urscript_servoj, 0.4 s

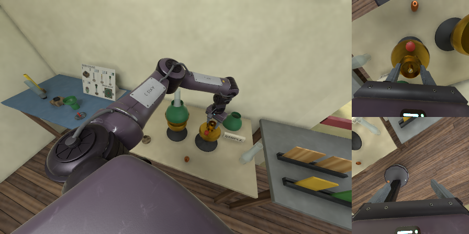R joints 3 130 20 122 -84 45 131, 352 -331 518, 0 0 -100, 0 -100 0, 110. L joints 94 23 -118 60 -68 16 126, 603 210 219, 0 0 -100, 6 100 0, 52. Torso joints 847. Base. Head 44 48. Camera 109 54 798, 48 47 -74, 69 -72 0
servoj([0.0514, 2.2716, 0.3546, 2.1336, -1.4580, 0.7928, 2.2935]) # right
rq_move(0) # right
servoj([1.6354, 0.4013, -2.0620, 1.0539, -1.1824, 0.2734, 2.2037]) # left
rq_move(135) # left
set_torso([0.847])
set_base([0.000, 0.000, 0.0000])
set_head([0.7654, 0.8351])

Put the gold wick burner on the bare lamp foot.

servoj([0.0494, 2.2753, 0.3565, 2.1298, -1.4582, 0.7956, 2.2918]) # right
servoj([1.6911, 0.3763, -2.1934, 1.0826, -1.0933, 0.3609, 1.7307]) # left
rq_move(161) # left
set_torso([0.846])
set_base([0.000, 0.000, -0.0002])
